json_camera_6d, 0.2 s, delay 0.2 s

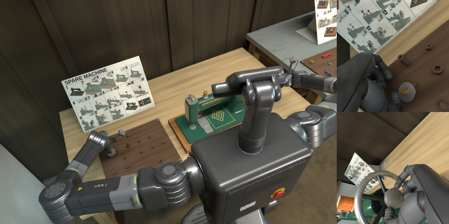R 408 -145 1216, -91 36 -22, -36 -42 83, 24, tips 16 20 107, 18 74 107, 6 45 70, -10 41 62, -21 40 56. L -290 169 1193, 8 66 75, 36 68 -64, 15, tips 17 -26 106, 17 -69 107, 6 -43 74, -10 -40 66, -21 -39 60. Base. Camera 1036, -8 -66 -75
{"right": {"position": [0.408, -0.145, 1.216], "rotation": [-0.205, -0.835, -0.511, -0.363, -0.420, 0.832], "gripper": 0.024, "thumb": [0.016, 0.020, 0.107], "index": [0.018, 0.074, 0.107], "middle": [0.006, 0.045, 0.070], "ring": [-0.010, 0.041, 0.062], "little": [-0.021, 0.040, 0.056]}, "left": {"position": [-0.290, 0.169, 1.193], "rotation": [0.927, -0.326, 0.183, 0.365, 0.677, -0.639], "gripper": 0.015, "thumb": [0.017, -0.026, 0.106], "index": [0.017, -0.069, 0.107], "middle": [0.006, -0.043, 0.074], "ring": [-0.010, -0.040, 0.066], "little": [-0.021, -0.039, 0.060]}, "base": [0.000, 0.000, 0.000]}

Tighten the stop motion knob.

{"right": {"position": [0.408, -0.145, 1.216], "rotation": [-0.205, -0.835, -0.511, -0.364, -0.419, 0.832], "gripper": 0.017, "thumb": [0.000, 0.025, 0.107], "index": [0.033, 0.067, 0.108], "middle": [0.007, 0.045, 0.069], "ring": [-0.010, 0.041, 0.062], "little": [-0.021, 0.040, 0.056]}, "left": {"position": [-0.290, 0.169, 1.193], "rotation": [0.927, -0.327, 0.183, 0.365, 0.677, -0.639], "gripper": 0.015, "thumb": [0.017, -0.026, 0.106], "index": [0.017, -0.069, 0.107], "middle": [0.006, -0.043, 0.074], "ring": [-0.010, -0.040, 0.065], "little": [-0.021, -0.039, 0.059]}, "base": [0.000, 0.000, 0.000]}
